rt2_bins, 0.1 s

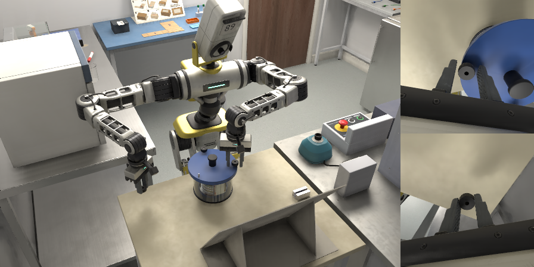R 350 -394 77, 0 0 -100, 66 -75 0, 25. L 421 -51 145, 0 0 -100, -44 -90 0, 36. Base. Camera 1375 -502 1061, -76 26 -59, 34 94 -3

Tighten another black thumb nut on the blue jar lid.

0 128 128 128 128 128 128 209 128 128 128 128 128 174 171 128 128 128
